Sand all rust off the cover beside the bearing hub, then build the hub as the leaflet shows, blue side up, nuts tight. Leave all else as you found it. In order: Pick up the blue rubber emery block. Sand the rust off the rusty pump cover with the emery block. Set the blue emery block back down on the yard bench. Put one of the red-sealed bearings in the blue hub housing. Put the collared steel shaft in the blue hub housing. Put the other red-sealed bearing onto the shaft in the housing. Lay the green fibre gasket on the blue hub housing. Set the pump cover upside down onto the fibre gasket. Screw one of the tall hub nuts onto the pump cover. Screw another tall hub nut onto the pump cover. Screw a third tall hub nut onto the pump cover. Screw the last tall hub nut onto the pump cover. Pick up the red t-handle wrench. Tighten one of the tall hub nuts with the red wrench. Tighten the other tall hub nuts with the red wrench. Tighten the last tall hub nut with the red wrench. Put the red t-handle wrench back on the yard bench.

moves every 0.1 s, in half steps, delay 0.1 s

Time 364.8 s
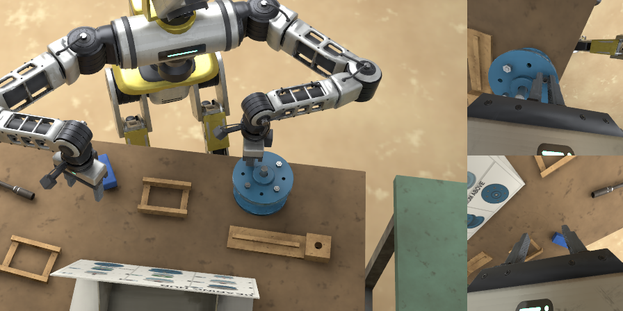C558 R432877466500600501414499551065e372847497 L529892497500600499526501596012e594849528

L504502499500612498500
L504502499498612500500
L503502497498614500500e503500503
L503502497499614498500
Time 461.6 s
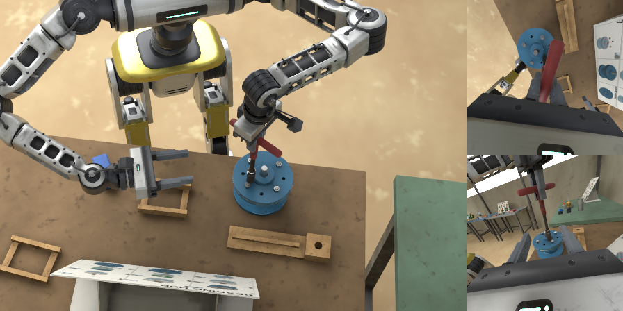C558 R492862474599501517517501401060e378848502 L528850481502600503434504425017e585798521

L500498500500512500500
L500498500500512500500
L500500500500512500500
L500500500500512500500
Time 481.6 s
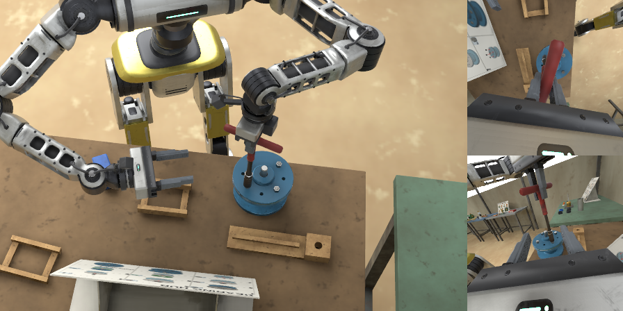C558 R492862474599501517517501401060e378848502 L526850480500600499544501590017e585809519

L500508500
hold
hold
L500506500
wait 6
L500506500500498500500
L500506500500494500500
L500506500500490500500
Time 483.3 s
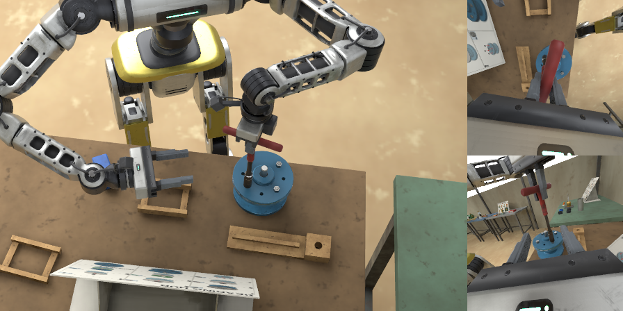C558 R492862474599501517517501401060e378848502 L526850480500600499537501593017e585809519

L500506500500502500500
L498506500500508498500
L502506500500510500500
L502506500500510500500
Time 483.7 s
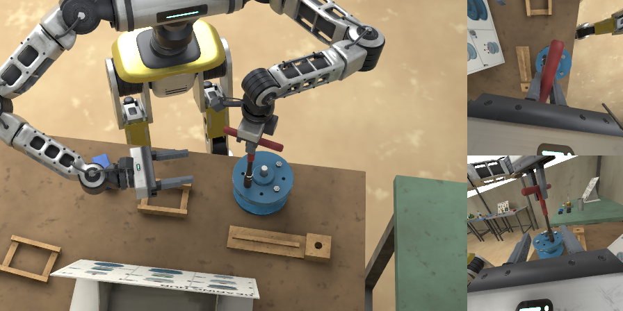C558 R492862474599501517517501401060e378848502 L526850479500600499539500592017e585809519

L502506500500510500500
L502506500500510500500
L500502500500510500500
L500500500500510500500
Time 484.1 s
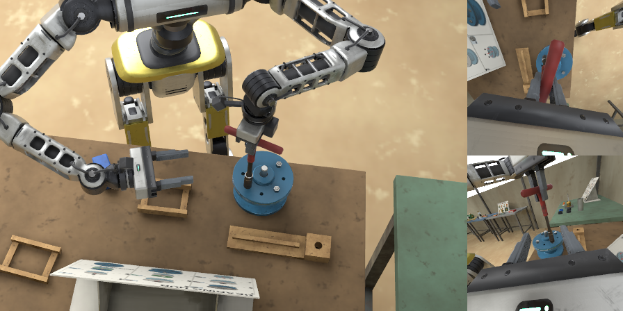C558 R492862474599501517517501401060e378848502 L527851479499600499545501589017e586810520

L500502500500510500500
L500506500500508500500
L500506500500508500500
L500506500
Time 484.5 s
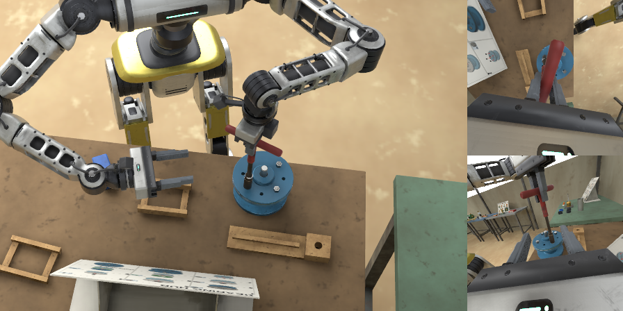C558 R492862474599501517517501401060e378848502 L527852479499600499551501586017e586811520

L500506500500498500500
L500508500500492500500
L500508500500490500500
L500508500500490500500
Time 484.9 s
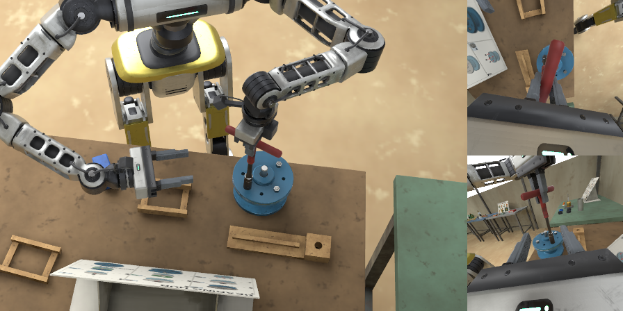C558 R492862474599501517517501401060e378848502 L527852479499600499549501587017e586811520

L500506500500490500500
L500506500500492500500
hold
hold
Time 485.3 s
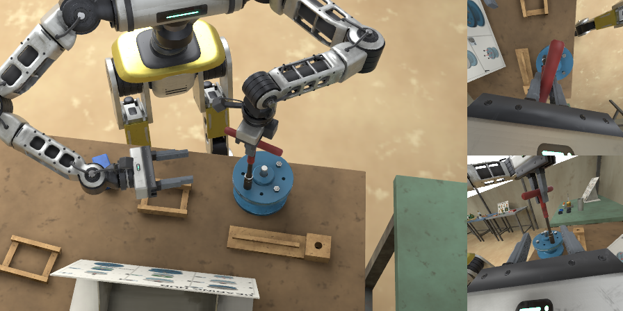C558 R492862474599501517517501401060e378848502 L527852479500600499544501590017e586811520

hold
L500506500500502500500
L500506500500506500500
L500506500500508500500
L500504500500510500500
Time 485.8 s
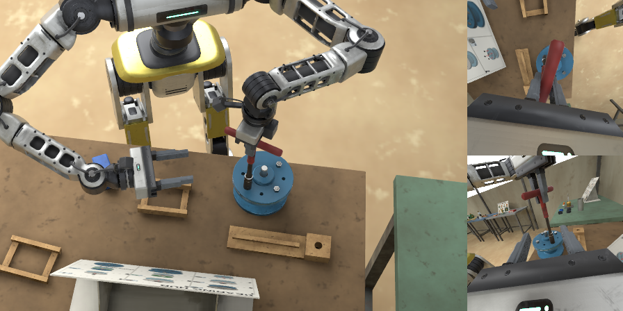C558 R492862474599501517517501401060e378848502 L527852479500600499547501588017e586811520

L500506500500510500500
L502506500500510500500
L502506500500510500500
L498506500500510498500
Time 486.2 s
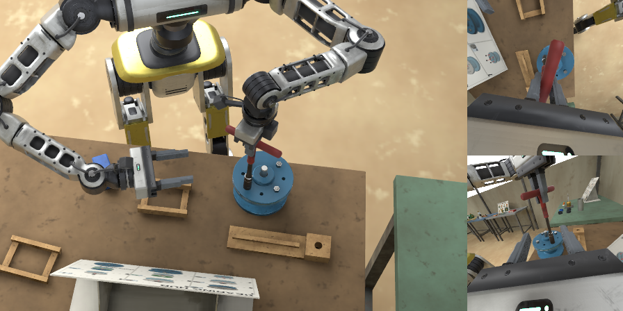C558 R492862474599501517517501401060e378848502 L527852479499600499553501585017e586811520

L498506500500510498500
L502506500500510500500
L500506502500510500500
L500506502500512500500
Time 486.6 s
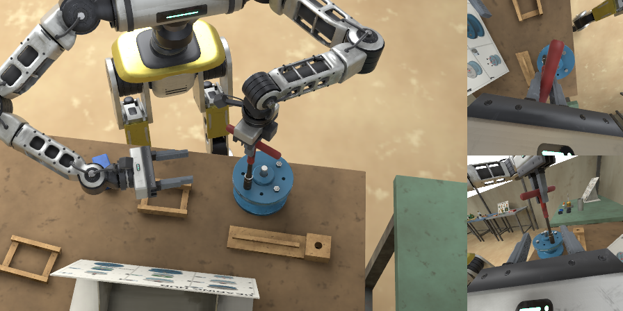C558 R492862474599501517517501401060e378848502 L527852479499600500557501582017e586811519

L500506502500512500500
L500506502500510500500
L500506502500508500500
L500506502500508500500
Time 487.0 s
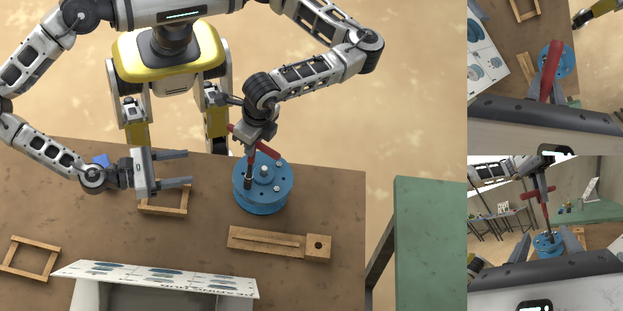C558 R492862474599501517517501401060e378848502 L527852479500600500561501579017e586811519

hold
L500506502500508500500
hold
L500506502500508500500
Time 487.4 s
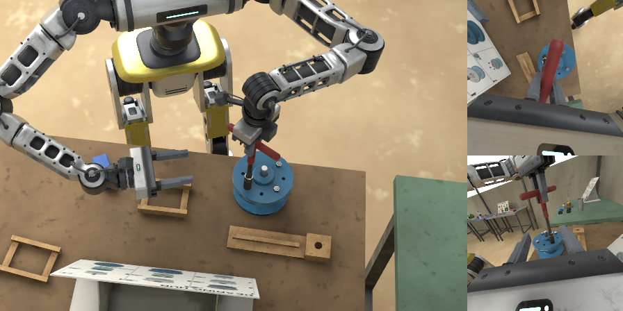C558 R492862474599501517517501401060e378848502 L527852479499600500563501578017e586812519

hold
L501506506498508500500
L501506506498508500500
L501506504500508500500
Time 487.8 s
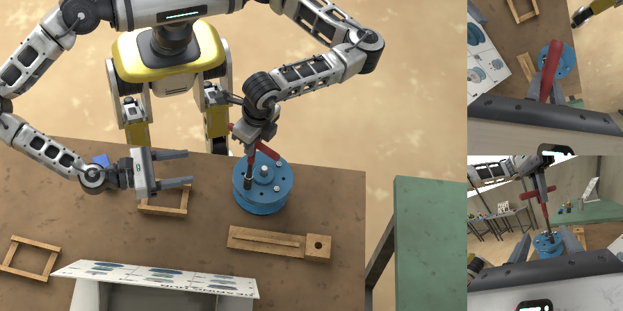C558 R492862474599501517517501401060e378848502 L527852479500600499564501577017e586812519

L499506504500508500500
L499506504500508500500
L499506504500510500500
hold
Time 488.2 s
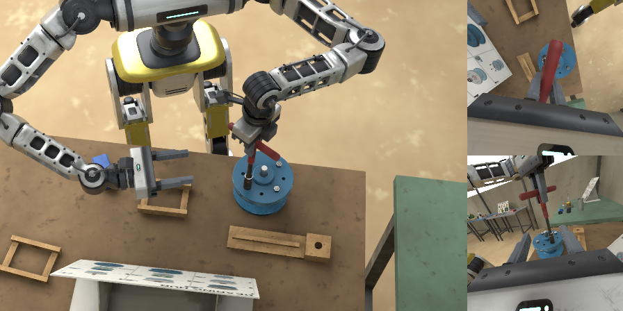C558 R492862474599501517517501401060e378848502 L527852479499600499566501575018e586812520

L499506504500508500500
L499506504500510500500
hold
L498506500502508499500
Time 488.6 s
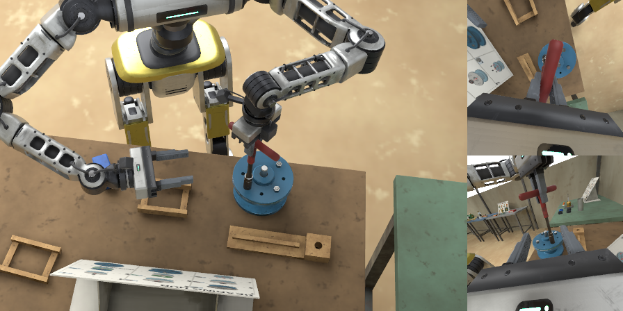C558 R492862474599501517517501401060e378848502 L527852480499600499568501573018e586812520

L498506500502508499500
L499506504500510500500
hold
L499506504500508500500
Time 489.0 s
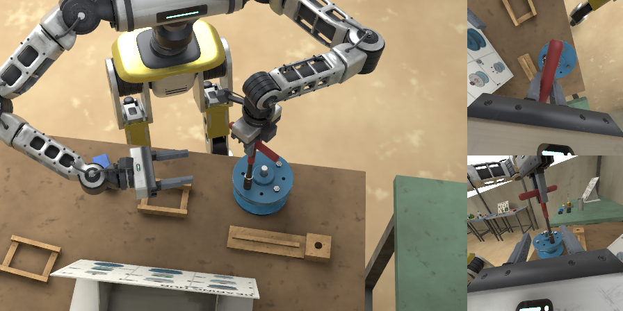C558 R492862474599501517517501401060e378848502 L527852479499600499570501572018e586812520

L499506504500510500500
L499506504500514500500
L499506504500514500500
hold
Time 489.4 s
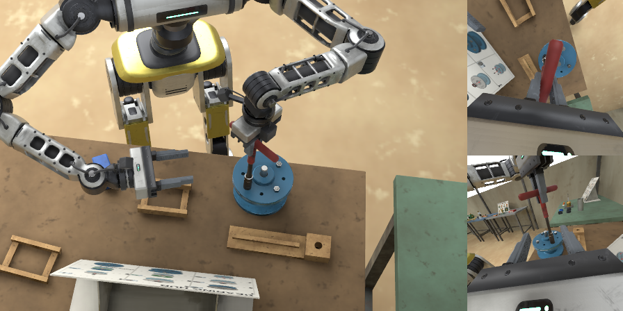C558 R492862474599501517517501401060e378848502 L527852479499600499573501569018e586812520

L499504504500510500500
L499506504
L500506502502510500500
L500506502502510500500
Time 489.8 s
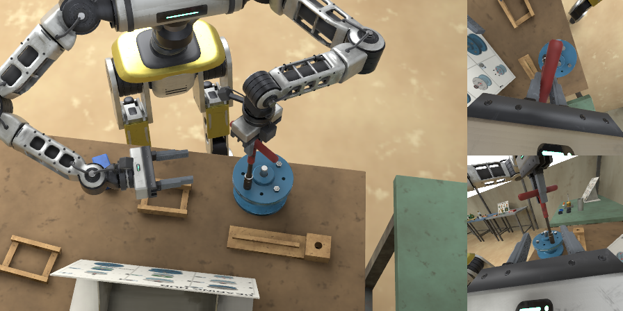C558 R492862474599501517517501401060e378848502 L527852479499600499574501567018e586812520

L499506504500510500500
L499506504500510500500
hold
L500506502502510500500
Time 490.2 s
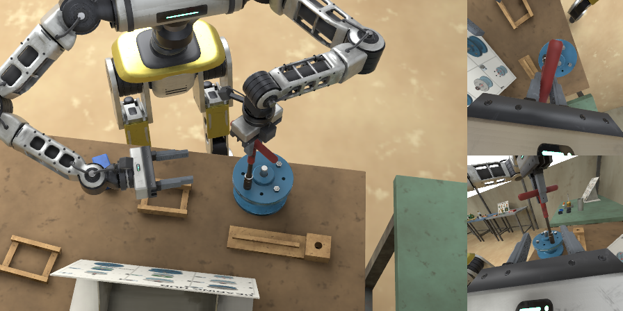C558 R492862474599501517517501401060e378848502 L527852479499600499576501565018e586812520

hold
L499506504500510500500
L499506504500512500500
L501506504500514500500
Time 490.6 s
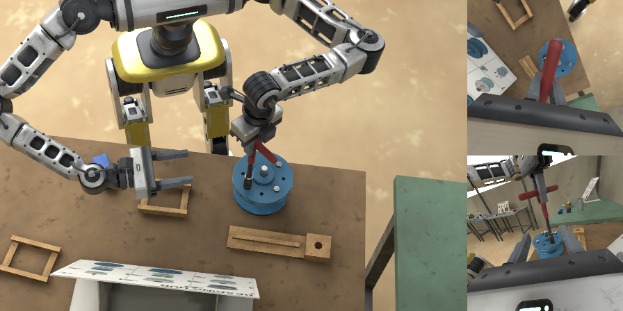C558 R492862474599501517517501401060e378848502 L527852479499600499578501563018e586812520

L500498500500500500500
hold
hold
hold
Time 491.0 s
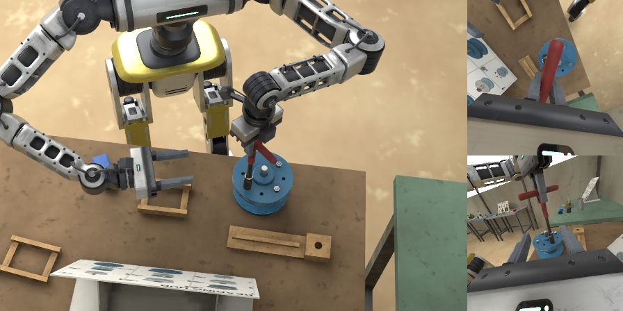C558 R492862474599501517517501401060e378848502 L527852479499600499577501564017e586812520

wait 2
L500500500500504500500
L500504500500508500500
L500508500500510500500
L500510500500514500500
L500508500500516500500
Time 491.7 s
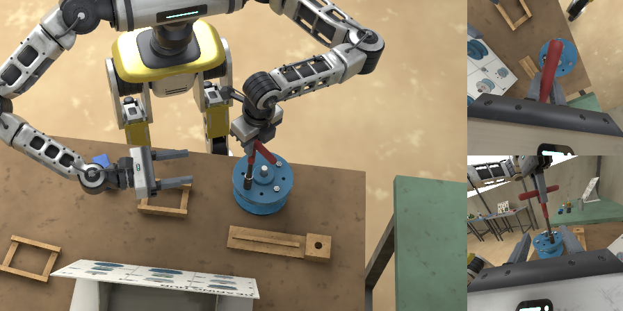C558 R492862474599501517517501401060e378848502 L527852479500600499579501561018e586812519

L500508502500516500500
hold
L500508502500510500500
hold
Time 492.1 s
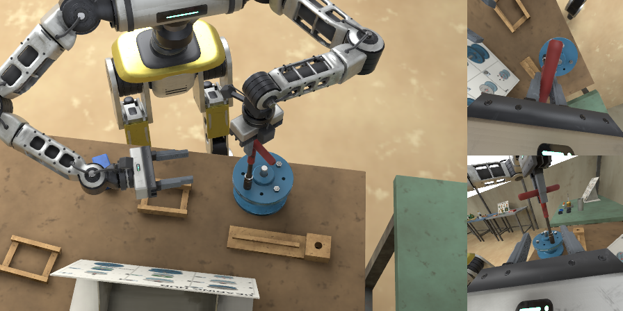C558 R492862474599501517517501401060e378848502 L527852479500600499582501558018e586812519

hold
hold
L500506502500510500500
L500506502500514500500
L501506502500518500500
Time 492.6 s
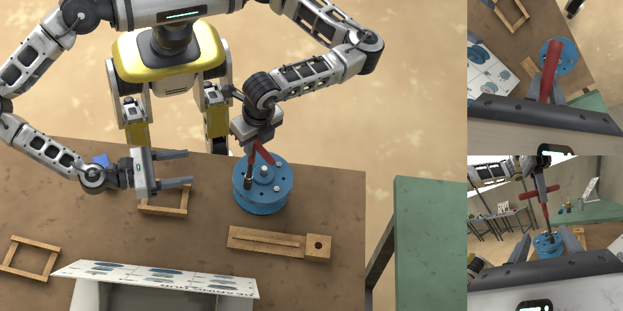C558 R492862474599501517517501401060e378848502 L527852479500600499583501555018e586812519

L501506502500518500500
L501506502500516500500
L501506502500516500500
hold
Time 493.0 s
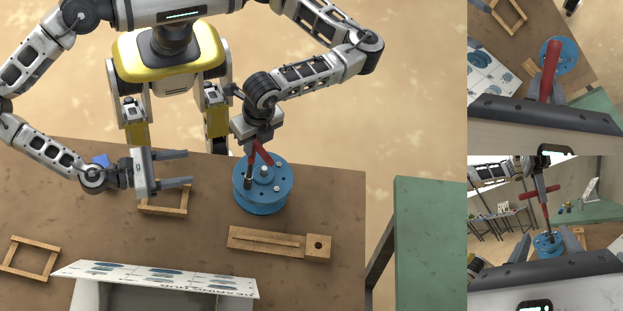C558 R492862474599501517517501401060e378848502 L527852479499600499587501550018e586812520

hold
hold
L501506504500512500500
L501508504500516500500
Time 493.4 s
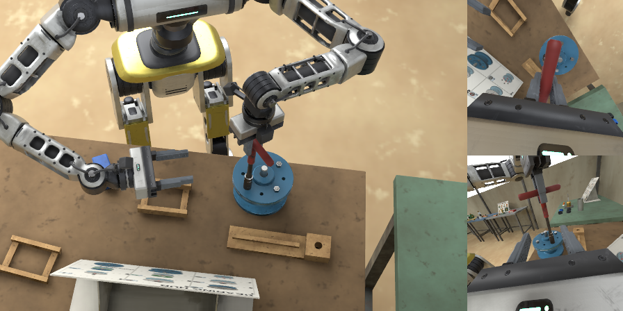C558 R492862474599501517517501401060e378848502 L527852479499600498588501547018e586812520

L502508500502516500500
L503506503502516500500
L503506505500518500500
L503506505500518500500
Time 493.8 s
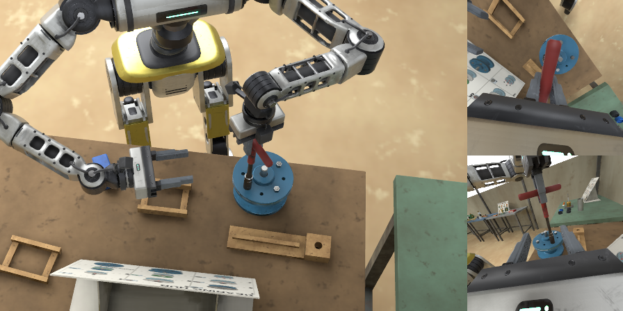C558 R492862474599501517517501401060e378848502 L527852479499600498590502543018e586813520

hold
hold
L501506502502510499500
L501508502502512499500
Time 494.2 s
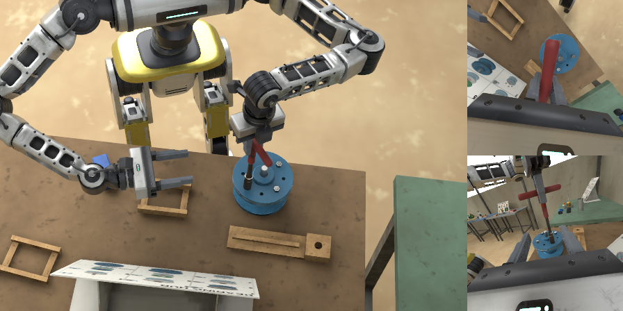C558 R492862474599501517517501401060e378848502 L527852479499600498592502539019e586813520

L503508503500516500500
L503506503500518500500
L501506504500518498500
L501506504500518498500
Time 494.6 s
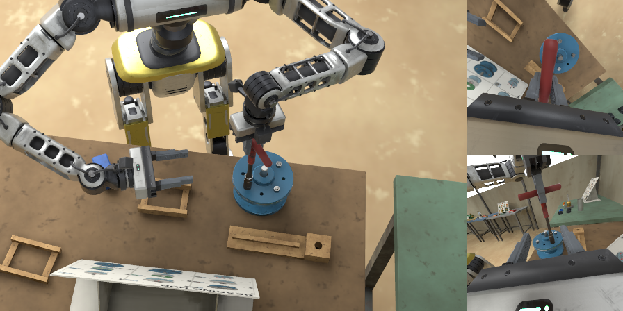C558 R492862474599501517517501401060e378848502 L527852479499600498594502534020e586813520

L501506504500518498500
hold
hold
L503506503502510500500
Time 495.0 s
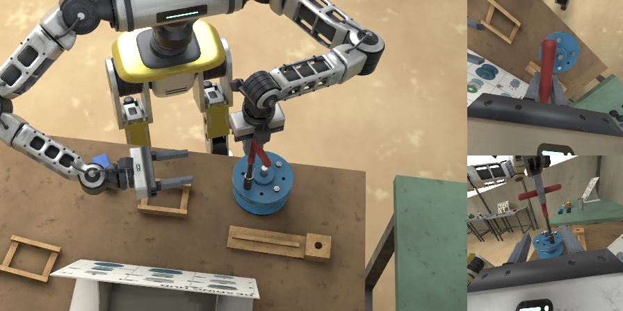C558 R492862474599501517517501401060e378848502 L527852479499600498595501530020e586813520

L503506503502514500500
L504506501502516500500
L503504505500518500500
L501504502500518498500
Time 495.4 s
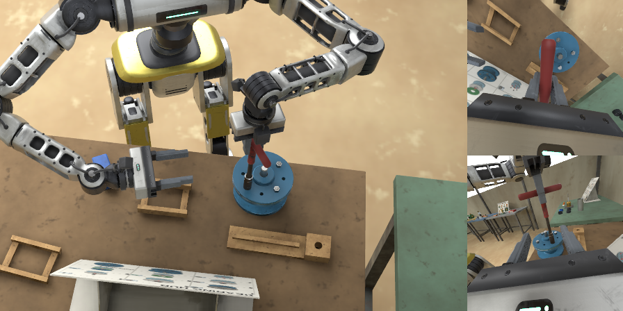C558 R492862474599501517517501401060e378848502 L527852479499600498597502525020e586813520

L501506504500518498500
L501506502500518498500
hold
hold
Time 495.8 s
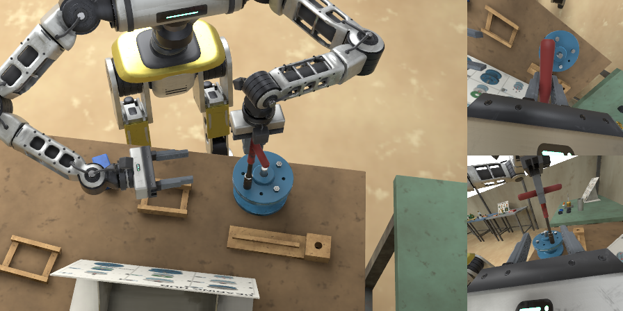C558 R492862474599501517517501401060e378848502 L527852480499600499598501520021e586813520

L503506503500510500500
L503504503500514500500
L505504503500518500500
L504504501502518499500
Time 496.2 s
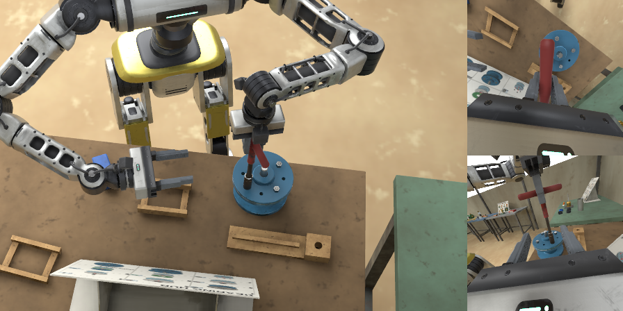C558 R492862474599501517517501401060e378848502 L527852479499600498598501518021e586813520

L504504501502518499500
L501506502500518498500
L506506501500518500500
hold
